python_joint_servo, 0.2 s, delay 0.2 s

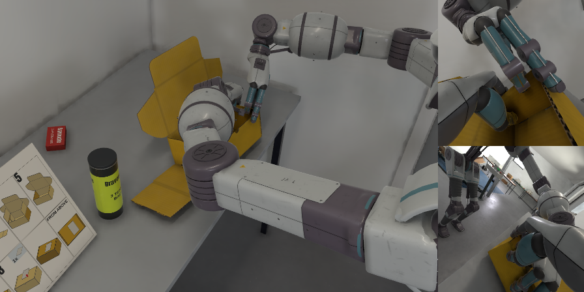R joints 76 64 -56 82 -58 86 81, 656 -413 923, 6 20 -98, -31 94 17, 24, tips 22 57 152, 32 127 155, 5 76 155. L joints 97 -5 -95 58 102 -30 -38, 736 -417 864, 11 -25 -96, -7 96 -26, 5, tips 19 -38 153, 30 -61 153, 7 -66 156. Torso joints 473. Base. Camera 204 752 1810, 33 -69 -65, -88 -47 4
right.servo_j([1.330, 1.115, -0.971, 1.428, -1.009, 1.510, 1.413])
right.gripper.move(0.024)
right.move_thumb(0.022, 0.057, 0.152)
right.move_index(0.032, 0.127, 0.155)
right.move_middle(0.005, 0.076, 0.155)
left.servo_j([1.698, -0.096, -1.652, 1.014, 1.782, -0.522, -0.655])
left.gripper.move(0.005)
left.move_thumb(0.019, -0.038, 0.153)
left.move_index(0.030, -0.061, 0.153)
left.move_middle(0.007, -0.066, 0.156)
torso.move(0.473)
base.move(0.000, 0.000, 0.000)

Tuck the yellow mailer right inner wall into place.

right.servo_j([1.322, 1.145, -0.964, 1.465, -1.000, 1.431, 1.536])
right.gripper.move(0.000)
right.move_thumb(0.025, 0.085, 0.138)
right.move_index(0.030, 0.100, 0.159)
right.move_middle(0.007, 0.058, 0.146)
left.servo_j([1.694, -0.096, -1.655, 1.015, 1.779, -0.516, -0.651])
left.gripper.move(0.000)
left.move_thumb(0.025, -0.051, 0.150)
left.move_index(0.029, -0.053, 0.150)
left.move_middle(0.006, -0.054, 0.150)
